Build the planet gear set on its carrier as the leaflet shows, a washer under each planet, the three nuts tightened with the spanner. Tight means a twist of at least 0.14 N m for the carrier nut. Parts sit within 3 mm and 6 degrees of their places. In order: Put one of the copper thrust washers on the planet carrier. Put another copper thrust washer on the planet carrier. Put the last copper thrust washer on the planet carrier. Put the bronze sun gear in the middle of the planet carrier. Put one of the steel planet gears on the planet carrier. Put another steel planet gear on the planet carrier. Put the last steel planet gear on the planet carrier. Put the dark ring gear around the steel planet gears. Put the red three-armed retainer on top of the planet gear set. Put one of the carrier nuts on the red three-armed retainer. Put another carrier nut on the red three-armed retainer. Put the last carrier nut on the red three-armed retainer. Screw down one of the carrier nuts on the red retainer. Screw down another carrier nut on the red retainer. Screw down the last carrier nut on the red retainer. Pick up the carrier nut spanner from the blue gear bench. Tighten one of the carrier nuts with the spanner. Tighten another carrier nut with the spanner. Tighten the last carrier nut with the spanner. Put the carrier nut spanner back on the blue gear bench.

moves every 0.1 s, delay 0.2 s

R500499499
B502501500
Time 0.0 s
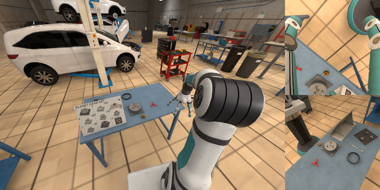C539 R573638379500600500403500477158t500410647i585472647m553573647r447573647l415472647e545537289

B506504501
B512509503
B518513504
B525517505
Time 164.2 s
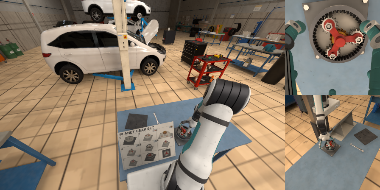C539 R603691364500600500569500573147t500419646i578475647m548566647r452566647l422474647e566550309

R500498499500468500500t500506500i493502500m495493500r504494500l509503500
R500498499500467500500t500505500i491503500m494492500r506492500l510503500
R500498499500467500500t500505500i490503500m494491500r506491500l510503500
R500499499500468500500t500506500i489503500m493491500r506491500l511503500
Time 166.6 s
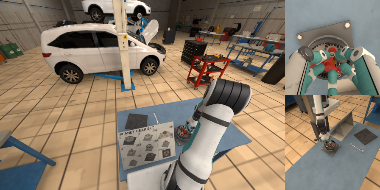C539 R603690364500600500422500438028t500478647i521493647m513518647r486519647l478493647e565550308

R500510500t500501500i499500500m499499500r501499500l502500500
R500505499r500499500l501500500
hold
hold
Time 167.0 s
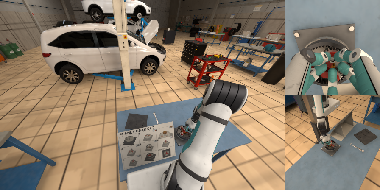C539 R603695364500600500427500432021t500482646i518494646m511515646r489516646l482494646e567552311

hold
R500503499
R500507499
R500507499
R500504499
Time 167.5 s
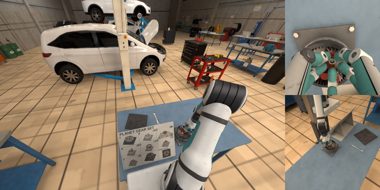C539 R603696364500600500427500432022t500481647i518494647m511515647r488515646l482494646e568553312

R500502499
hold
Rr500501501
Rt500502500i498501500m499498500r500500501l501501500
Rt500505500i495502500m497495500r502497501l504502500
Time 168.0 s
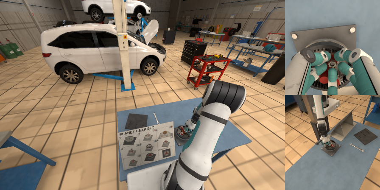C539 R603698364500600500427500432021t500481647i518494647m511515647r489515646l482494646e569554313

Rt500505500
Rt500504500i495502500m497496499r503496500l505501500
Rt500502499i497501498m498497498r501498499l503501498
Rt500504497i494502496m496495496r502497497l506502496
hold
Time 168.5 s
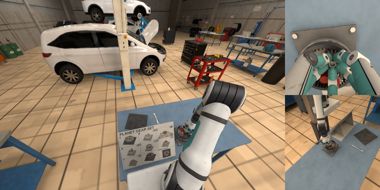C539 R603698364500600500427500432013t500486647i514496647m508511647r492512646l485495647e569554313

R499500499i495501497m497495497l503502498
hold
hold
R499499499500521500500m498494497l502503499
R499499499500543500500
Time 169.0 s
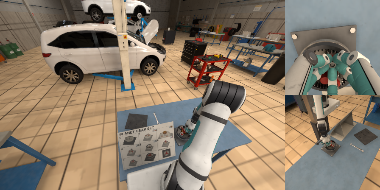C539 R603698364500600500427500432011t500487646i513496646m508511646r492511645l487495645e569554313

R499499499500551500500m498495497r499498500
R499500499500552499500m496497497r496498501l504500498
R500501500500552499500
R500501500500551500500t500504498r494498501l506497497
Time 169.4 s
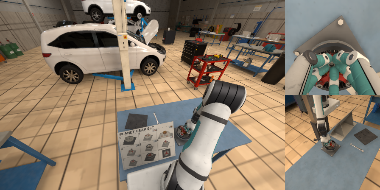C539 R602698364500600500400500495008t500486646i511495645m508508645r496511644l485498646e569554313

R500500500500551500500
R500500500500552500500
R500500500500551500500
R501500500500551500500m498499499r501498499
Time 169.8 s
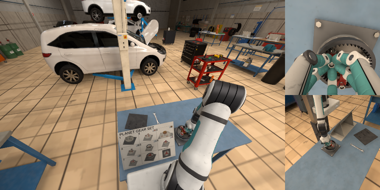C539 R603698364500600500419500559010t500486646i511496645m507509645r491511645l485496646e569554313

R500500500500552500500m496502500l505501498
R500500500500552500500m494503500r503497498l503502499
R500500500499551499500
R500500500499551499500t500502499i496500498m494499498
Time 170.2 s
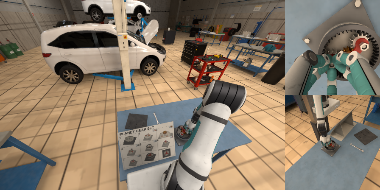C539 R603698365500600500494500600010t500487645i511496645m509508645r490511646l487495645e569554313

R500500500500551500500
R501499499501551500500
R501500499500551500500i500503500r504497498l502502499
R501500499500552500500i502505501
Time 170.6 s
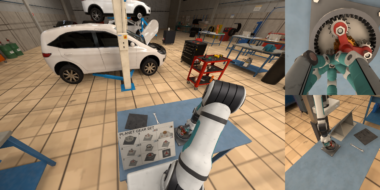C539 R603698365500600500565500576011t500487645i508493644m509509646r491512646l487495646e569554313

R501500499500552500500i502505500m493497497
R501500498500551500500i499504499
R501500498500551500500i498503498
R500499498500551500500m493497496
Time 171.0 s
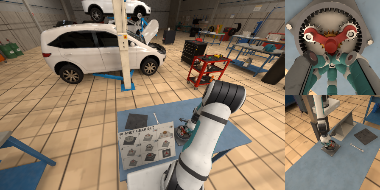C539 R603698365500600500598501517011t500487645i511495645m509509646r491511646l487496646e569554313

R500499498500551500500r504498498
R500499498500551500500
R500499498500552500500
R500499498500552500500
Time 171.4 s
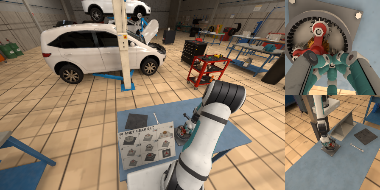C539 R603698365499600500583500444010t500487645i511495645m509509646r491511646l487496646e569554313

R500500498500551500500
R499500498500551500500
R499499498500551500500l501499499
R499500499500546500500r502496498l502495500
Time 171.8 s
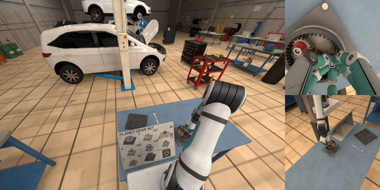C539 R603698364499600500519500402011t500487646i511495645m509509646r491512646l486499645e569554313

R499501500499528499500
hold
R499500500500501500500t500504498i496502498m497495497l502499499
hold
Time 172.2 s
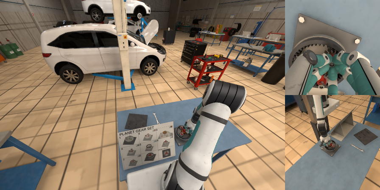C539 R603698364500600500466500406010t500486646i512496645m507510645r492511645l486496646e569554313

hold
R499496500500478500500t500503499i497501499m498496498r502498499
R499493500500456500500t500501500i499500500m499499500r500499500l501500500
R499493500501449500500t500499500i500500499m500500499r500501500l499500500
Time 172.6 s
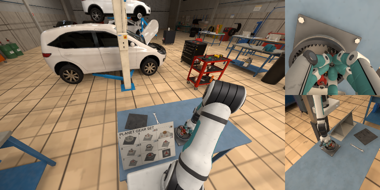C539 R603698364500600500470500405010t500486646i512496645m507510645r492511645l486496646e569554313

R499496499501449500500i501499500m501501500
R500499499500449500500t500497501i503499501m503503501r499502501l497499501
R500500499500449500500t500497500i504499501m503503501r498502500
R499500499500449500500i503499501m502503501r498502501
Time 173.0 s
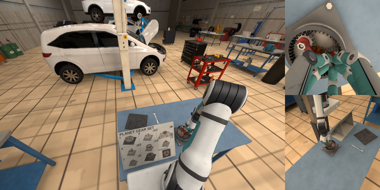C539 R603696364500600500544500410012t500485646i512496645m507510645r492512646l486495646e568553312

R499499499500449500500t500499500
R500499499500449500500
R500499499500449500500i501500500
R500499499500449500500
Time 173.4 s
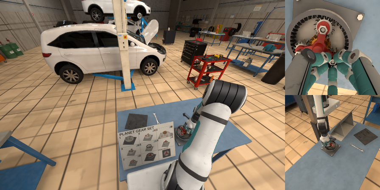C539 R603696365500600500594500467018t500483646i515495646m510513646r490514647l484495647e568553312

R500499499500449500500
R500499499500449500500i501500501
R500499498500449500500
R500499498500449500500
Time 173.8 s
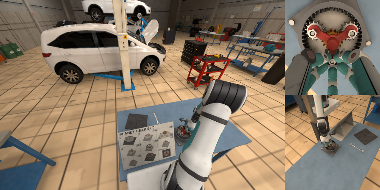C539 R603696365500600500590500543018t500483646i516495646m510514646r490514647l484495647e568553312

R499500499500449500500
R499500499500449500500
R500499499500449500500
R500499499500449500500
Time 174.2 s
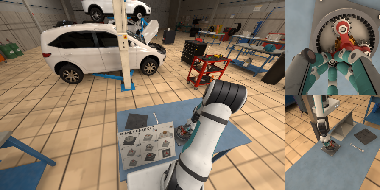C539 R603696365500600500534500594018t500483646i517495647m510514646r490514647l484495647e568553312

R500499499500449500500
R500499499500449500500
R500499499500449500500
R499500499500449500500
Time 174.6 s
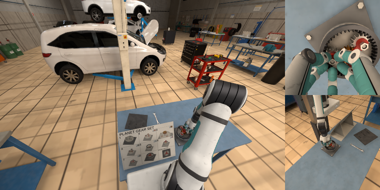C539 R603696365500600500459500591018t500483646i517495647m510514646r490514647l484495647e568553312

R499501499500449500500
R500501499500449500500
R500503499500449500500
R500504499500449500500
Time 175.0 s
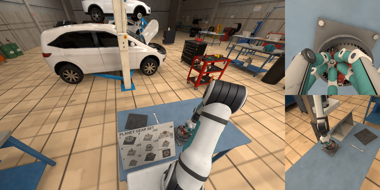C539 R603696365500600500407500536018t500483646i517495647m510514646r490514647l484495647e568553312

R500503499500449500500t500503500i496501500m499498500r502497500l503501500
R499502498500449500500t500501500i498501499m500499500r501501500l501500500
R498501497500454500500t500504498i494502497m497496497r504499498l506502497
R498501497500472500500i495502497m497495497r504500498
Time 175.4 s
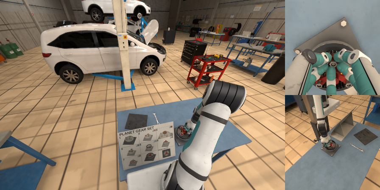C539 R603698365500600500408500460014t500484647i516495647m510513647r490509646l485495647e569554313

hold
R500500499i497501498
Rm498498499
R500500499500505500500
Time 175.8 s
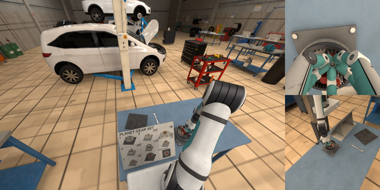C539 R603698364500600500427500432011t500486645i513496645m508511645r491509645l487495645e569554313

R500500499500524500500
R499500499500542500500
R499500499500550499500r500497499
R500501499500552499500i498503498m498498498r496496499l503500498
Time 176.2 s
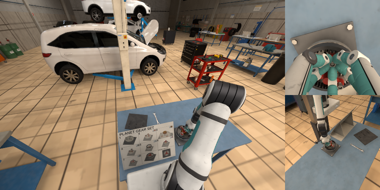C539 R603698364500600500413500451011t500486645i513495645m508511645r494511644l487496645e569554313

R500501499500552500500i498503499r496496500l504499498
R500501499500552500500l504498498
R500500499500552500500
R499500499500551500500i498500499
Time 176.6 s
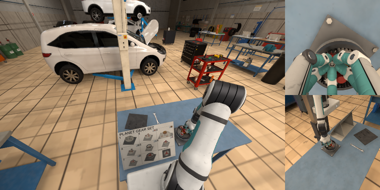C539 R603698364500600500403500526011t500486645i513497645m508510644r491510645l487496645e569554313

R500500499500551500500m499498500r501497498l503500499
R500500500500551500500i497500499m498501501
R500501500500551500500m498503501r502495497l504501498
R499501499499551500500i498501499m497504500
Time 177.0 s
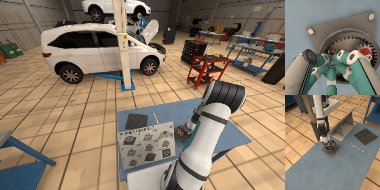C539 R603698365500600500458500591010t500486645i512496645m509508644r490510645l487495645e569554313

R499500499499552500500m497501499r502497498
R499499499500552500500m498498498
R499499499500551499500
R500499499500551500500
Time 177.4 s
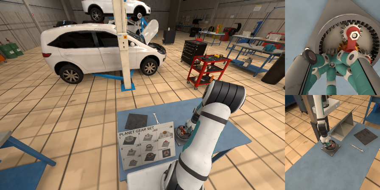C539 R603698365500600500534501594011t500486645i512495645m508512645r490509645l487495645e569554313

R500500500500551500500r504499498l503502498
R500501500500551500500
R499500500500551499500r503499499l502502499
R500500499500552499500
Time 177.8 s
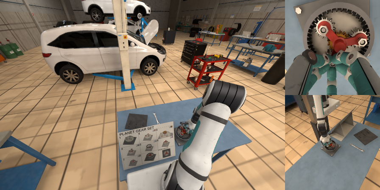C539 R603698365499600499585501552011t500486645i512494645m508511645r491510644l488495645e569554313

R500500499500552500500r502498499l503501499
R500500499500551500500m498498499r502497499l503500499
R500500499500551500500i497502498
R499500499501551500500
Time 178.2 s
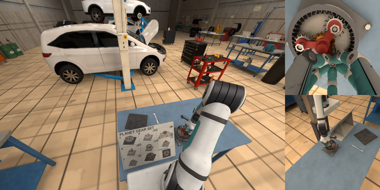C539 R603698364500600499597500476011t500486645i512495645m508511645r492511645l488496645e569554313

R499501499500551500500
R499501499500551500500r502497498
R499500499500551500500
R499500499500551500500
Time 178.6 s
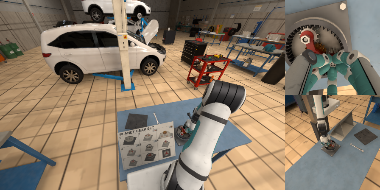C539 R603698364500600500545500410011t500486645i512495645m508511645r492510645l488496645e569554313

R500500499500551500500i497502499l502499499
R500501499500545500500i497503498r501498499l501496500
R500501499500526499500
Rr502498499
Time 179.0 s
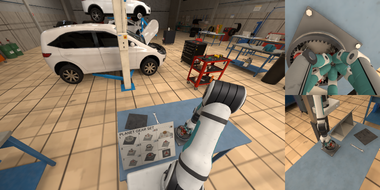C539 R603698364499600500480500402011t500486645i513494645m508511645r493510645l489497644e569554313

Ri497502498l502500499
hold
R499499499500493500500t500501499i498501499m500499499r501499499
R499496499500474500500t500501500i499500500m500499500r500500499l501500500
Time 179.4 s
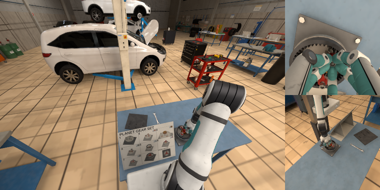C539 R603698364500600500466500406011t500486645i513495645m508511645r492510645l488495645e569554313

R499492499500457500500t500499500i501500500m500501500r500501500l499500500
R499493499500450500500r499501500
R499497499500448500500t500498500m501501500r499502501l498499500
R500499499500449500500t500498501i502500501m502501501r498502501l497499501
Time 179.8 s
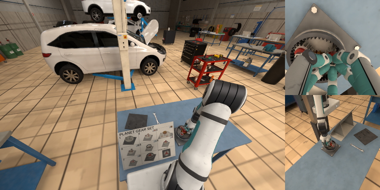C539 R603696364500600500510500401011t500486645i513495645m508511645r492510644l488495645e568553312

R501499499500449500500m502502502r498503502l497499502
R501500499500449500500i502500502
R500500499500449500500t500499500i502500501l498500501
R499499499500449500500t500499500
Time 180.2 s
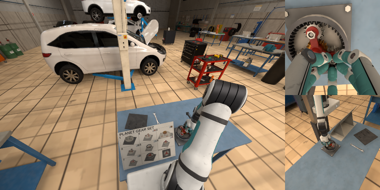C539 R603696364500600500583500445017t500483646i515495646m510513646r490513646l485494646e568553312

R500499499500449500500
R500499499500449500500
R500499499500449500500
R500499499500449500500
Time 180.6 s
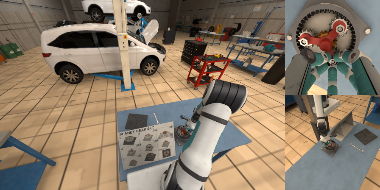C539 R603696364500600500600500509018t500482646i516495646m510514647r490514646l484494647e568553312

R500499499500449500500
R500499499500449500500
R500499499500449500500
R500500499500449500500
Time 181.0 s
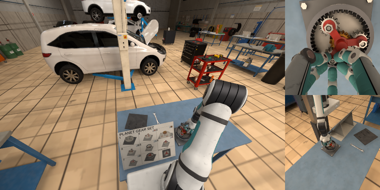C539 R603696365500600500557500582018t500482646i516495646m510514647r490514646l484494647e568553312

R499500499500449500500
R499499499500449500500
R500499499500449500500
R500499499500449500500
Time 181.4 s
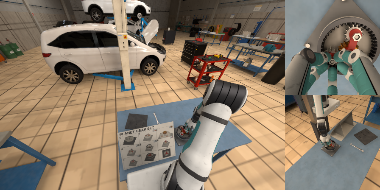C539 R603696365500600500492500600018t500482646i516495646m510514647r490514646l484494647e568553312

R500499499500449500500
R500500499500449500500
R500501499500449500500
R499502499501449500500
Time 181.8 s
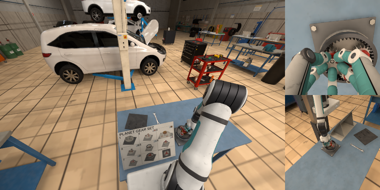C539 R603696365500600500425500566018t500482646i516495646m510514647r490514646l484494647e568553312

R499503499501449500500
R500504499500449499500
R500503499500449499500t500503500i497501500m498497500r502497500l504501500
R499502498500449500500t500504500i496501500m497496500r504499501l505502500
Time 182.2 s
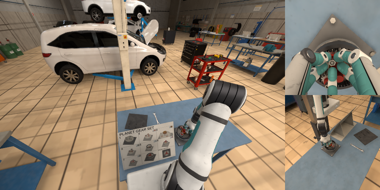C539 R603697365500600500400500494018t500482646i516495646m510514647r489513646l484494647e568554313

R498502497500457500500t500504501i496502501m500499500r501505502
R499501497500477500500t500501499i498501498m498496497r503502499l503502497
R499501498500493500500t500502498i496502497m496494496r504499498l505502496
Rt500501498i497501497m497496497l503502497
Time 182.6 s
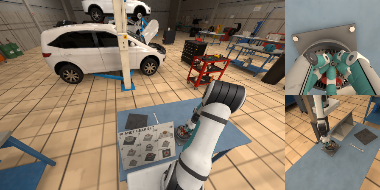C539 R603698365500600500426500433012t500486647i514495647m509512647r491510646l487495647e569554313

Ri498501499m498498499r502498499
R500499499500508500500
R500499499500528500500r501498499
R500499499500545500500r501497498
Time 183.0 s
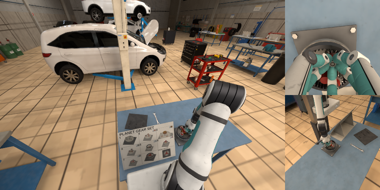C539 R603698364500600500426500433011t500486646i513495646m508511646r492510645l487495646e569554313

R500500499500551500500i498502498m498498498r498495498
R500501500500552500500t500502499i497502498m496496497l505500498
R500501500499552500500i498502498
R500500499499551500500m498497498l505499498
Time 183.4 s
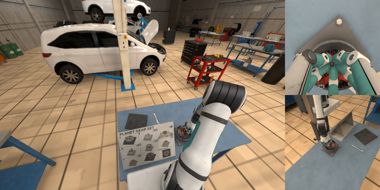C539 R603698365500600501400500491010t500485646i513496645m508510645r494510645l487497646e569554313

R500500499500551499500i498501499
R500500499500552499500
R499500499500551500500
R500501499500551500500i496501498m497500499
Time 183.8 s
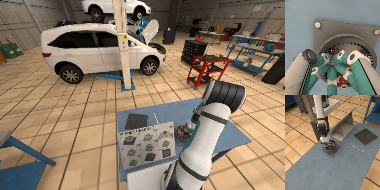C539 R603698365501600500423500564010t500486646i513496645m508509645r492509645l487496646e569554313

R500501498500551500500r500496499l505499498
R500500498500551500500
R500500498500552500500m499498499r500497499
R500500498500552500500
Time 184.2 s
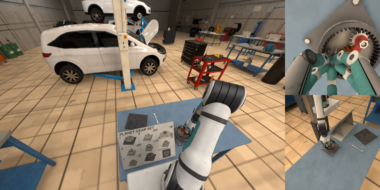C539 R603698365500600500499500600010t500486645i513496645m507510645r491509645l487495646e568554313

R499500498500551500500l504500498
R499500498500551500500
R499501499500551500500i499502499m498498499
R499501499500551500500r504498498l504503498
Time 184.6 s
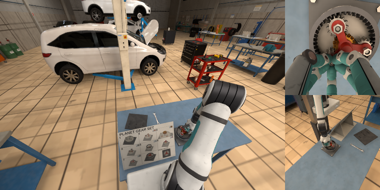C539 R603697365500600500563500578010t500486645i511495644m508509645r491509645l488495646e568554313

R499501499500551500500i498502499
R499501499500551500500m497498498
R499501499501551500500
R499501499501551500500
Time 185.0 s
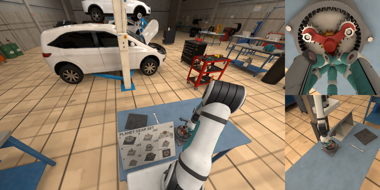C539 R603698365500600499599500512010t500486645i512495645m508509645r492510645l488496646e568554313

R499501499500551500500
R499501499500551501500
R499501499500551500500
R499501499500551500500
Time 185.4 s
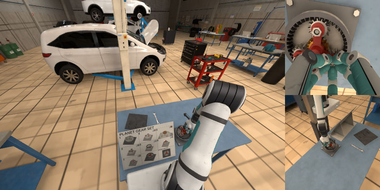C539 R603698365500600500579500439010t500487645i512496645m508509645r493510645l488496645e568554313

R499501499500551500500
R499501499500552500500l503501498
R499501499500551500500
R499502499500541500500
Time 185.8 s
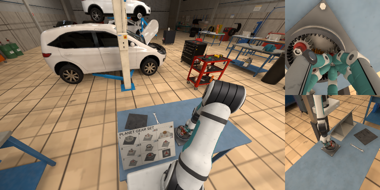C539 R603698364500600500513500401010t500487645i512495645m509509645r493510645l489497645e568554313

R499502499500521500500
R499501499500506500500
hold
hold
